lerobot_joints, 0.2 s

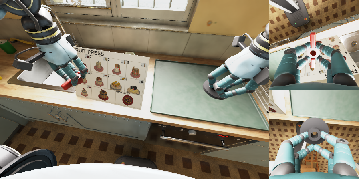R joints 115 66 -85 125 -65 107 -29, 348 -234 1224, 0 0 -100, 4 -100 0, 25, tips 19 -20 130, 19 22 131, -19 4 125, -19 -6 126. L joints 149 65 -121 125 -58 96 123, 348 235 1224, 1 0 -100, 38 92 0, 5, tips 19 8 130, 19 -13 131, -19 -13 132, -19 8 131. Torso joints 797. Base. Head 7 53. Camera 126 5 1488, 59 7 -80, 12 -99 0
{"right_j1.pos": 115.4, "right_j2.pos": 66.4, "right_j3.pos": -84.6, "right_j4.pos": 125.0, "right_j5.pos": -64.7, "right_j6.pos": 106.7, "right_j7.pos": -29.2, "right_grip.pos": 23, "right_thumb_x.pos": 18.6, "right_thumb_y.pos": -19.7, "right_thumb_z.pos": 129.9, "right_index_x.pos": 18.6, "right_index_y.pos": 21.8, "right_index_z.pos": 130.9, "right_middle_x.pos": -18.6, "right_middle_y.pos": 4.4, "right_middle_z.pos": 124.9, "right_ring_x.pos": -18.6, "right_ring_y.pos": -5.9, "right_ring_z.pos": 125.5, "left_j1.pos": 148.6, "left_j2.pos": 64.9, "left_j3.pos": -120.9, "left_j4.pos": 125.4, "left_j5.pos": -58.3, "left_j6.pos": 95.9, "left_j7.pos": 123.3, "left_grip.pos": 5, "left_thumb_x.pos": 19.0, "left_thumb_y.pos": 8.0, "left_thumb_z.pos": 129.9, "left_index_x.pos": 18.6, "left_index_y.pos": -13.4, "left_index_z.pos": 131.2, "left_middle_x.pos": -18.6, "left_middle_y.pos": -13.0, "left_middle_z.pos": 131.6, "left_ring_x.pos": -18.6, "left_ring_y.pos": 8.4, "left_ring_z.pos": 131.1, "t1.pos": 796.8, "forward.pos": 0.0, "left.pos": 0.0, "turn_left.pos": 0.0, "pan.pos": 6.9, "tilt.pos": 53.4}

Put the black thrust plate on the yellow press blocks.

{"right_j1.pos": 115.5, "right_j2.pos": 66.3, "right_j3.pos": -84.5, "right_j4.pos": 125.0, "right_j5.pos": -64.6, "right_j6.pos": 106.8, "right_j7.pos": -29.0, "right_grip.pos": 10, "right_thumb_x.pos": 18.6, "right_thumb_y.pos": 4.6, "right_thumb_z.pos": 119.4, "right_index_x.pos": 18.6, "right_index_y.pos": -16.5, "right_index_z.pos": 110.6, "right_middle_x.pos": -18.6, "right_middle_y.pos": -13.4, "right_middle_z.pos": 113.4, "right_ring_x.pos": -18.6, "right_ring_y.pos": 12.3, "right_ring_z.pos": 113.8, "left_j1.pos": 148.6, "left_j2.pos": 64.9, "left_j3.pos": -120.9, "left_j4.pos": 125.1, "left_j5.pos": -58.3, "left_j6.pos": 96.2, "left_j7.pos": 123.1, "left_grip.pos": 0, "left_thumb_x.pos": 18.5, "left_thumb_y.pos": -14.0, "left_thumb_z.pos": 116.2, "left_index_x.pos": 18.6, "left_index_y.pos": 24.0, "left_index_z.pos": 106.4, "left_middle_x.pos": -18.6, "left_middle_y.pos": 24.4, "left_middle_z.pos": 106.1, "left_ring_x.pos": -18.6, "left_ring_y.pos": -25.0, "left_ring_z.pos": 106.6, "t1.pos": 797.0, "forward.pos": 1.6, "left.pos": 13.4, "turn_left.pos": 0.1, "pan.pos": 6.9, "tilt.pos": 53.4}
